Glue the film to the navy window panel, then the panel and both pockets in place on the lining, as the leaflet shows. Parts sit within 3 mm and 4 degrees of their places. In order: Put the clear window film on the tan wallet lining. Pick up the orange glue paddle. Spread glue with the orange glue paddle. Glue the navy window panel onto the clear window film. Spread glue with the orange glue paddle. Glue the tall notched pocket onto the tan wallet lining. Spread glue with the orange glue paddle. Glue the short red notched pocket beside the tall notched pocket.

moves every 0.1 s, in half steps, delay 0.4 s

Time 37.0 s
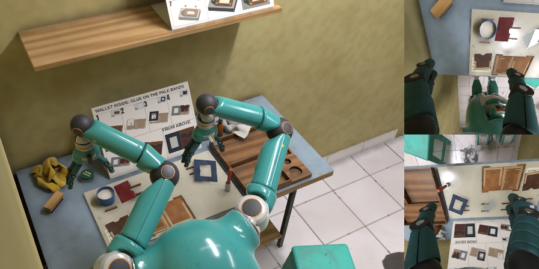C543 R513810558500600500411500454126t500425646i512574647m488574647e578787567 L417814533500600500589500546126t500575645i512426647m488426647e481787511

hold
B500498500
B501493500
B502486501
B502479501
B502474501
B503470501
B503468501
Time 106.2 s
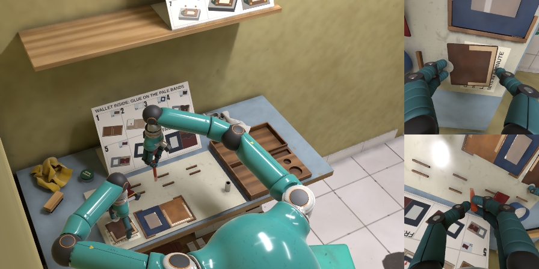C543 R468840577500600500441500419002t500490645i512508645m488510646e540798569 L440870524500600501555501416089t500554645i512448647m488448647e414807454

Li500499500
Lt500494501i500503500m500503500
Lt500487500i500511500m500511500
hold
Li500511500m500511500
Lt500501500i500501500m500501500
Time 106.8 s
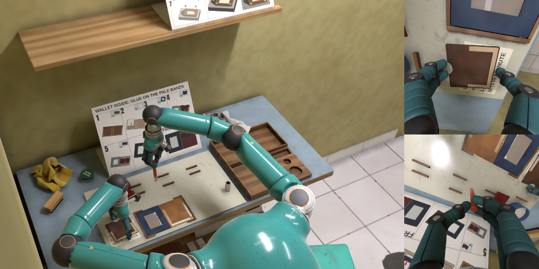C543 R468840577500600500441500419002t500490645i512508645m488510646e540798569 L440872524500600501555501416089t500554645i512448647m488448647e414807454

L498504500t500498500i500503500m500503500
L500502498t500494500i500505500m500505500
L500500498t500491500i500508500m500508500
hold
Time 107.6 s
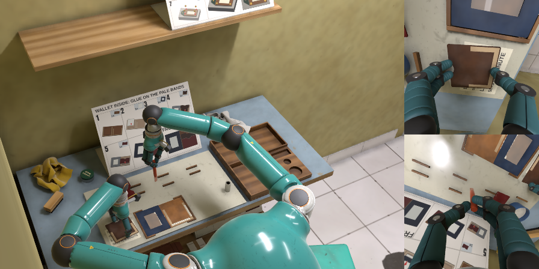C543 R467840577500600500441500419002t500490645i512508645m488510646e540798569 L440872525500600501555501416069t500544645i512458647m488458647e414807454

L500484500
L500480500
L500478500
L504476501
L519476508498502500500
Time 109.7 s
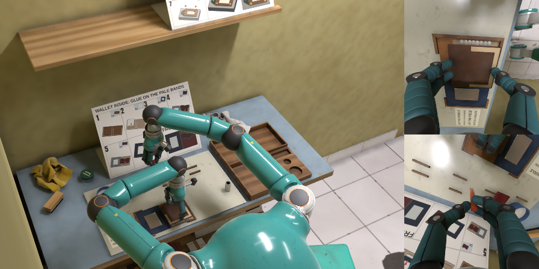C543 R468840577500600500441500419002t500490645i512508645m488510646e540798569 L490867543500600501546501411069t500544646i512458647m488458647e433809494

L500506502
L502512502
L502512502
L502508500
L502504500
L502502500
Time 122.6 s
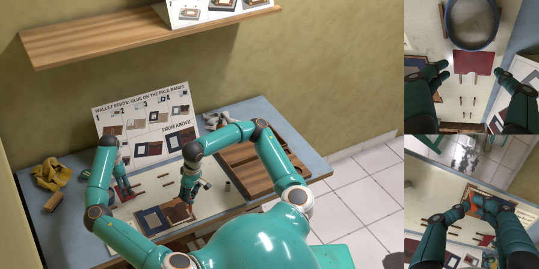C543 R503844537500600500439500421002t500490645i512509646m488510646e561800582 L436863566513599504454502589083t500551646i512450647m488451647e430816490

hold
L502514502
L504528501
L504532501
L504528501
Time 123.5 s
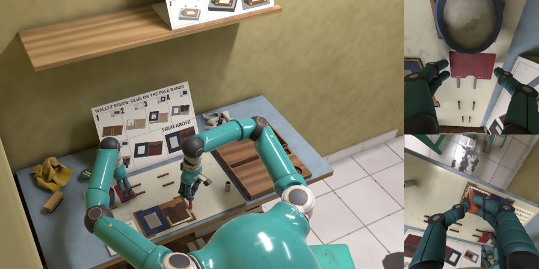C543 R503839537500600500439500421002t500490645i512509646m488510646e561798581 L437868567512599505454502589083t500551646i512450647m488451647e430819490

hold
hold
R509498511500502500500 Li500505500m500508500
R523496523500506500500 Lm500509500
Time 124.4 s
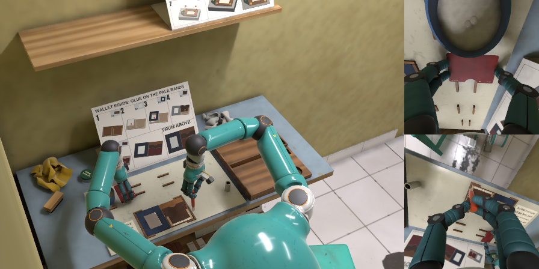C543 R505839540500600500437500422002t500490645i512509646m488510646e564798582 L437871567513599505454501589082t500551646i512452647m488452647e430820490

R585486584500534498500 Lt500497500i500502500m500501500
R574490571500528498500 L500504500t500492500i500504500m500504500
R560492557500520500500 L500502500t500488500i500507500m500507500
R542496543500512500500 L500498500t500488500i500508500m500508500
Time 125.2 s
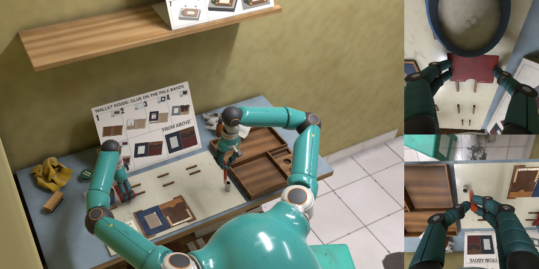C543 R537833571499600499412499452002t500490645i512509646m488510646e607793583 L437870567513599505454502589073t500547646i512456647m488456646e430819490

L500480500
L500476500
L502474500500498500500
L511478494498488500500
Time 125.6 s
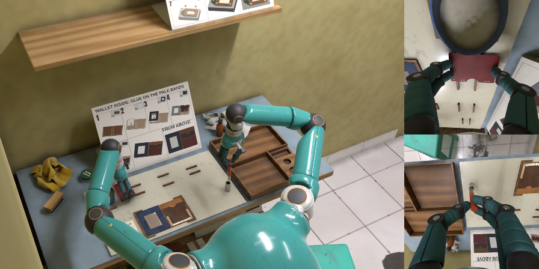C543 R540833574500600500411500454002t500490645i512509646m488510646e611793582 L437869567513599505454502589070t500546646i512458647m488458647e430819490

L523484487496478501500
L538486481496468501500
L549486473494458501500
L562488468492450501500e488490483
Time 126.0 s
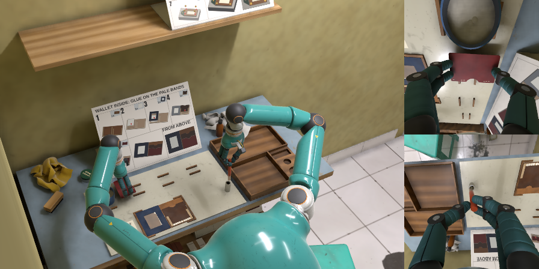C543 R540833574500600500411500454002t500490645i512509646m488510646e611793582 L438864567512599505452502588070t500546646i512458647m488458647e430816490

Re502496498 L570492463492446501500e491492489
R500500500 L574496460492442503500
L572498460492442503500
L574500462494442501500
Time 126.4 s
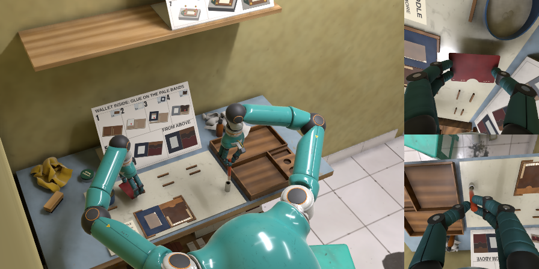C543 R540833574500600500411500454002t500490645i512509646m488510646e611793582 L445861563511599505434504575070t500546646i512458647m488458647e428816488

L574502462494442501500
L576506462494442501500
L574510464494444501500
L574516462494442503500
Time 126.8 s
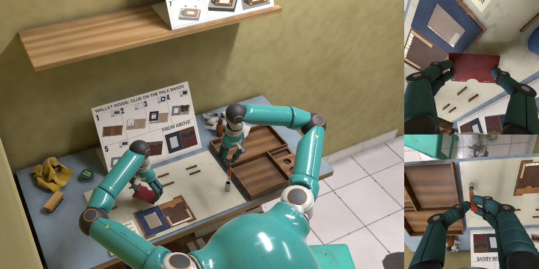C543 R540833574500600500411500454002t500490645i512509646m488510646e611793582 L463860554506600503407505536070t500546646i512458647m488458647e427815486

L568520463496444502500e517502520
L558522468496450502500
L547520476498460502500
L534520483498470500500
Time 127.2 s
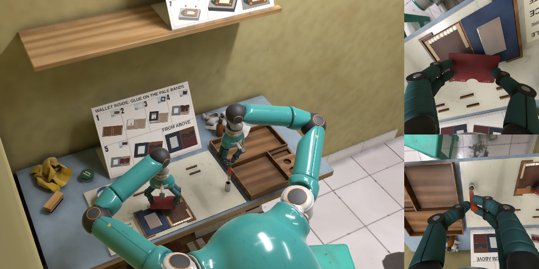C543 R540833574500600500411500454002t500490645i512509646m488510646e611793582 L480861546504600502400504493070t500546646i512458647m488458647e429816489

L521518489498480500500
L509512495500490500500
hold
hold
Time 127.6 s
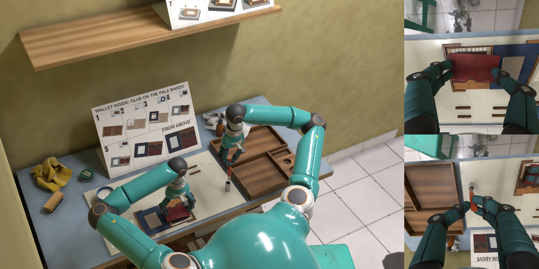C543 R540833574500600500411500454002t500490645i512509646m488510646e611793582 L492866540501600501408501460070t500546646i512458647m488458647e433817493

hold
R500510500 L500504500
R500520500 L500508500498502498500
R500524500 L500510502
R500524500 L500508502
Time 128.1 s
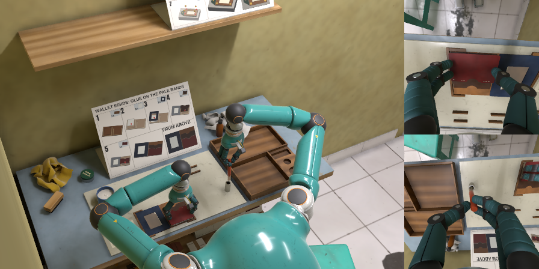C543 R539833574500600500411500454002t500490645i512509646m488510646e611793582 L494868539501600501411501454070t500546646i512458647m488458647e434819494

R504528499 L500506500
R508532501
R506534501
R502532500 L500500500
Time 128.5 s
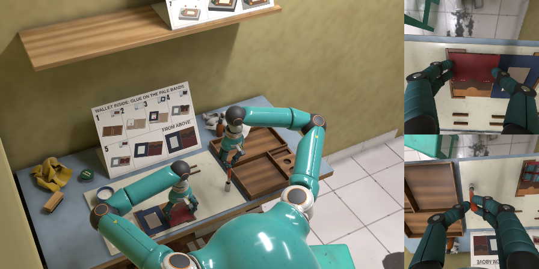C543 R539836574500600500411500454002t500490645i512509646m488510646e612794582 L494869539502600500411501455070t500546646i512458647m488458647e434820494

R500526500
R500518500
R500510500
hold
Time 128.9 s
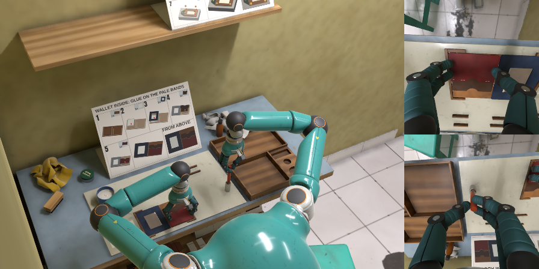C543 R541843574500600500411500454002t500490645i512509646m488510646e614796582 L494870539502600500411501455070t500546646i512458647m488458647e434820494

hold
Rt500501500m500498499
Rm500499500 Lt500496500i500503500m500502500
Rt500499500i500501500m500501500 Lt500501500i500497500m500497500
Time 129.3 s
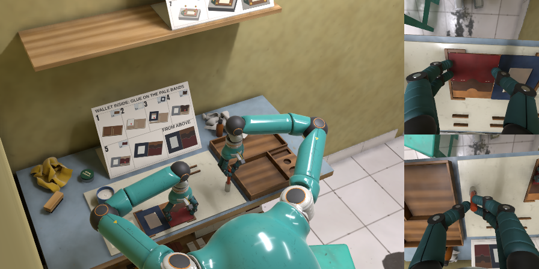C543 R541847574500600500411500454002t500490645i512509646m488510646e614798583 L494870539502600500411501455070t500546646i512458647m488458647e434820494

Rt500498500i500503500m500502500 Lt500505500i500493500m500493500
Rt500496500i500504500m500504500 Lt500506500i500492500m500492500
Rt500495500i500505500m500505500 Lm500494500
Rt500490500i500513500m500512500 Lt500502500
Rt500491500i500514501m500512500
Rt500493500i500514500m500511499
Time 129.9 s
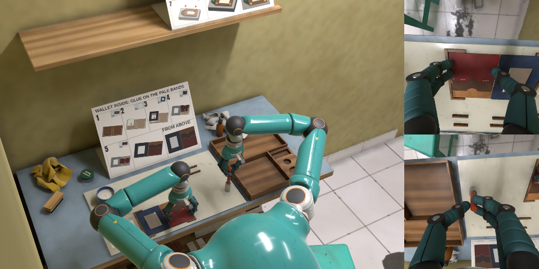C543 R541847574500600500411500454004t500489645i512509646m488511647e614798583 L494870539502600500411501455073t500547646i512456647m488456647e434820494

Ri500505500m500504500
Ri500499500m500499500
hold
hold
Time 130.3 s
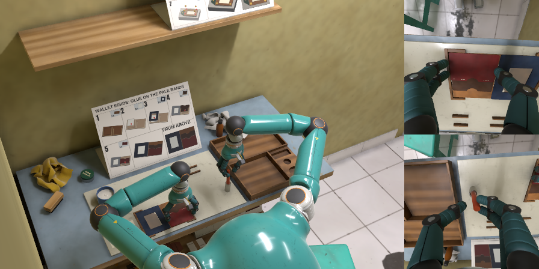C543 R541847574500600500411500454018t500482645i512517646m488518647e614798583 L494870539502600500411501455083t500551646i512450647m488450647e434820494

R500498500 L500494500
R500496500m500499500 L500486500
R500496500 L500476500
L499468496
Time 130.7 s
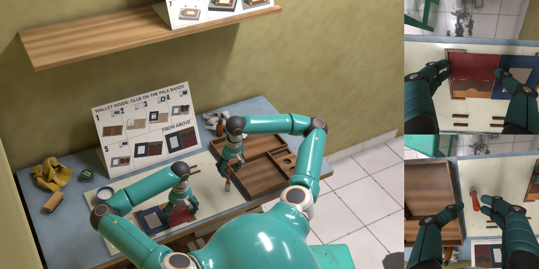C543 R540847574500600500411500454030t500477645i512524646m488524646e614798583 L494870539502600500411501455083t500551646i512450647m488450647e434820494

L494464489
L489458477500500502500
L482446468e481460478
L477434463e476434467
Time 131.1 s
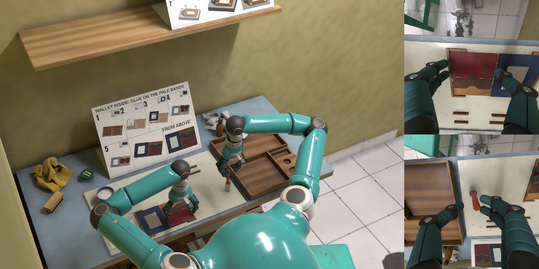C543 R540847574500600500411500454028t500477645i512523646m488522646e614798583 L494867539502600500411501455083t500551646i512450647m488450647e434819494

L477434461e477436465
L479444464
L482460470
L487476477498500502500
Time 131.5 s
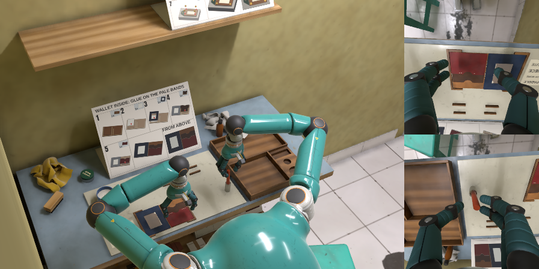C543 R540847574500600500411500454028t500477645i512523646m488522646e614798583 L492859535501600500411501455083t500551646i512450647m488450647e431813491

L492488487
hold
hold
hold
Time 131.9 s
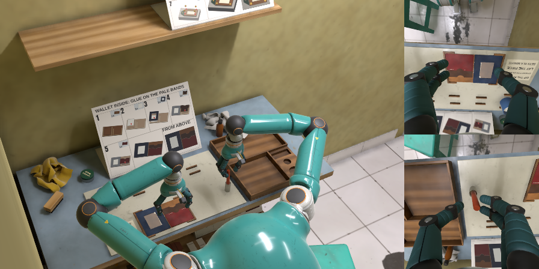C543 R541847574500600500411500454028t500477645i512523646m488522646e614798583 L487845526501600501411501455083t500551646i512450647m488450647e427803484

R500490500
R500478500
R500464500
R500456498
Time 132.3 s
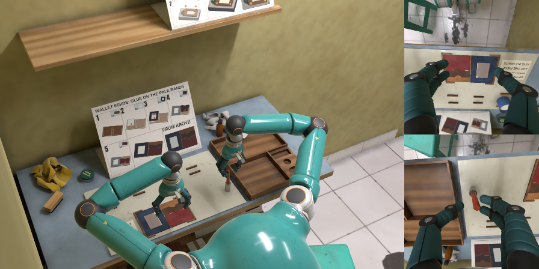C543 R541847574500600500411500454028t500477645i512523646m488522646e614797583 L486844525500600500411500455083t500551646i512450647m488450647e426801483

R504456487
R511460476
R518456469
R520452465
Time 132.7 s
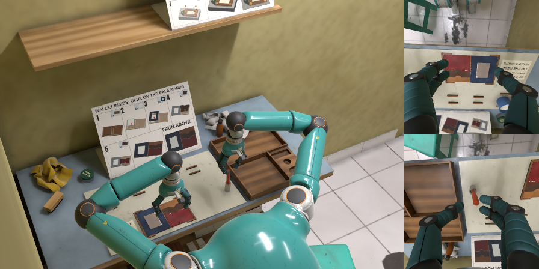C543 R541841574500600500411500454028t500477645i512523646m488522646e614796582 L486844525500600500411500455083t500551646i512450647m488450647e426802483

R518462467
R513476474
R506490485
hold
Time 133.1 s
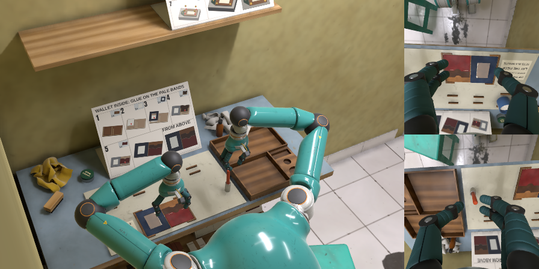C543 R543831569500600500411500454028t500477645i512523646m488522646e614792581 L486844525500600500411500455083t500551646i512450647m488450647e426802483

R500500500
hold
hold
hold
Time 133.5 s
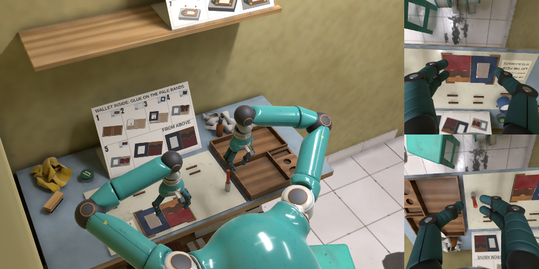C543 R546826564500600500411500454028t500477645i512523646m488522646e615790580 L486844525500600500411500455083t500551646i512450647m488450647e426802483

hold
hold
hold
hold
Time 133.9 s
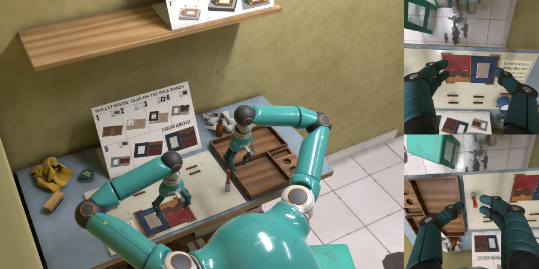C543 R546826564500600500411500454028t500477645i512523646m488522646e615790580 L486844525500600500411500455083t500551646i512450647m488450647e426802483

hold
hold
hold
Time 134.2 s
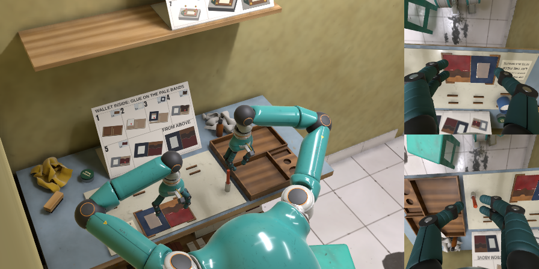C543 R546826564500600500411500454028t500477645i512523646m488522646e615790580 L486844525500600500411500455083t500551646i512450647m488450647e426802483

hold
hold
hold
hold
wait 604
done
